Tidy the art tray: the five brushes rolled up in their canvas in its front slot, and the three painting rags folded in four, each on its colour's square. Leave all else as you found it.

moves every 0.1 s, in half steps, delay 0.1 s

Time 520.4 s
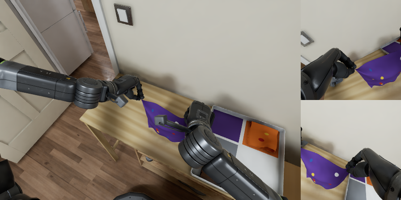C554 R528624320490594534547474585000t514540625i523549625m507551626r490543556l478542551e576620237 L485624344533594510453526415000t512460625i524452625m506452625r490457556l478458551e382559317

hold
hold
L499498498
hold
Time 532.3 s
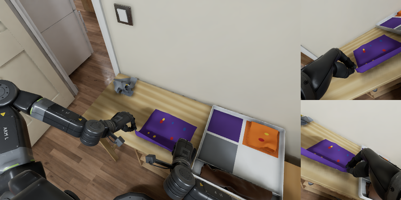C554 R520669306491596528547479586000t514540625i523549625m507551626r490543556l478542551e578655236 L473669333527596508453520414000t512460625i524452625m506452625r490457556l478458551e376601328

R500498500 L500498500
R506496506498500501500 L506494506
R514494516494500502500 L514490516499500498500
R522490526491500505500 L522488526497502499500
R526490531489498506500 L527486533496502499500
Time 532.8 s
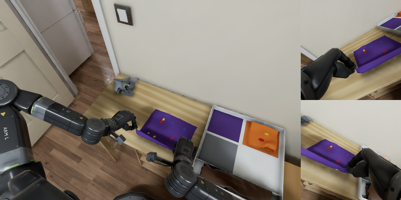C554 R521668308491596526548481586000t514540625i523549625m507551626r490543556l478542551e578655236 L474668335527596508453521414000t512460625i524452625m506452625r490457556l478458551e377600328

R527494535488498507500 L528486537
R527500535488500507500e501486508 L528488537497500499500
R525504534488500507500e499488509 L527498535497500499500
R525508534488500507500e496494512 L526506537
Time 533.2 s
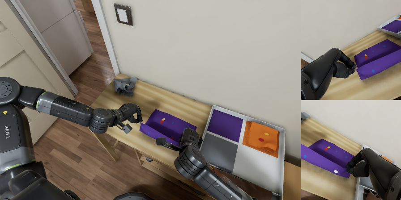C554 R527668316486598517547492588000t514540625i523549625m507552626r490543556l478542551e578652238 L480666342528596505452518414000t512460625i524452625m506452625r490457556l478458551e381598329

R523512534488500507500e496500512 L526512537499500498500
R522512532489500506500e495498515 L524514536
R524512530489500506500 L523514534
R525514529488500507500 L523516534
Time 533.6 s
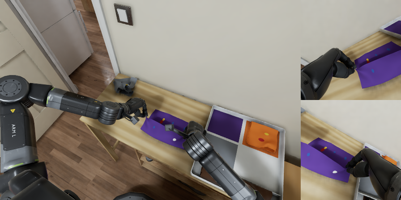C554 R532670323481598507547503588000t514541625i523549625m507552626r490543556l478542551e577651241 L486669351529596504452518414000t512460625i524452625m506452625r490457556l478458551e386599331

R525516529488500507500 L524520532499500498500
R523520528489502506500 L524524530
R521524529491502505500 L521528529
R518524527491500505500 L518528527
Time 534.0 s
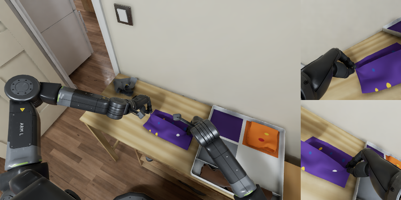C554 R537675329476597498547514587000t514541625i523549625m507552626r490543556l478542551e575651244 L491674358529596503453517414000t512460625i524452625m506452625r490457556l478458551e392601334

R518524526491500505500 L516526526
R514520522491500505500 L514524522
R511514517495500504500 L512518517
R507508512496500501500 L509510512
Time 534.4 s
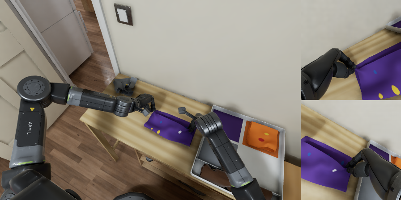C554 R541680335472595491547522586000t514541625i524549625m507552627r490543556l478542551e573652248 L495680364529596503453517414000t512460625i524452625m506452625r490457556l478458551e397605336

R504504505 L505502507502500499500
hold
hold
hold
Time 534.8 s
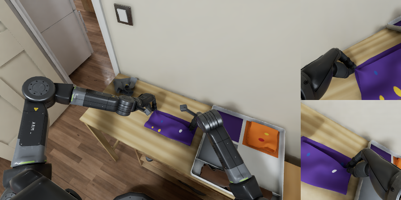C554 R542682337471595489546524585000t514541625i524549625m507552627r490543556l478542551e572652250 L497682367529596504452518414000t512460625i524452625m506452625r490457556l478458551e399607336

R504500505499500503500 L500500500
R509502512497500503500 L501504502
R509504514495502504500 L501506504
R509504514495502504500 L501506504500498500500
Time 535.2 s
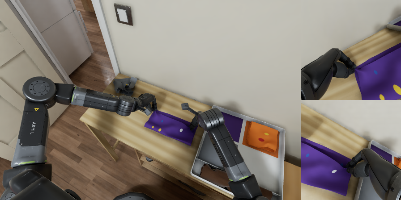C554 R543682339469594487546526585000t514541625i524549625m507552627r490543556l478542551e571651251 L497682367529596504453518414000t512460625i524452625m506452625r490457556l478458551e399607337

R509504514494500502500 L501506504
R509504512496500501500 L503504503
hold
hold
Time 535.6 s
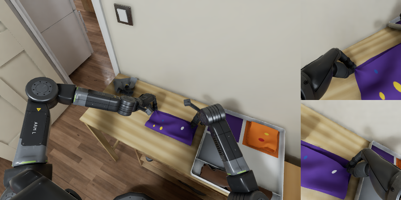C554 R545684342467593484546530583000t514541625i524549625m507552627r490543556l478542551e569651254 L497684368529596504453518413000t512460625i524452625m506452625r490457556l478458551e400608337

L499498498
R499498498
hold
R500498500
R503498503498500501500 L498498501504506499500
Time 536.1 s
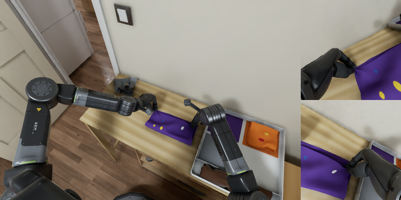C554 R545684342467593484546530583000t514541625i524549625m507552627r490543556l478542551e569651254 L497684368529596504453518413000t512460625i524452625m506452625r490457556l478458551e400608337

R504498505496500501500 L499500503507510495500
R505498507496500501500 L499502504507512495500
R505498507 L501500504507512495500e500500500
R503498503
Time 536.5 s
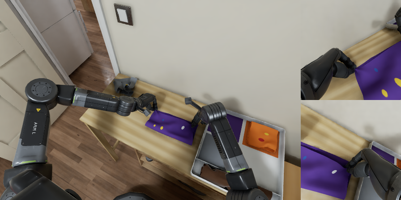C554 R546684343467593482546532583000t514541625i524549625m507552627r490543556l478542551e568650256 L498684369532595505448522417000t512460625i524452625m506452625r490457556l478458551e398610337

hold
hold
L499498498
Lt504487496
R502496499t501505498i500502500m499500498r500500502l500499501 L500496500t503494498i499499500m500498499r500501502l500501501
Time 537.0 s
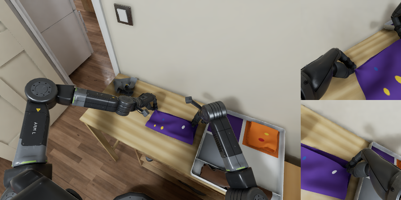C554 R546684344467593482546532583000t514541625i524549625m507552627r490543556l478542551e568650256 L498684370533594506446524419000t512460625i524452625m506452625r490457556l478458551e398609337

R503494501t501490499i501515501m500513499r500499503l500499502 L500494500t503507500i501487502m501486501r500501504l500501503
R503492501t501480499i501523500m500518499r500498508l501498507 L500494500502500499500t503516500i501480501m501480501r500503507l501503506
R500492500t501478500i501523499m500520500r500499505l500498505 Lt502518500i500481500m500483501r500502508l501502507
R500494500t500486500i500515499l500499503 L499496498t500512500i500485499m500489500
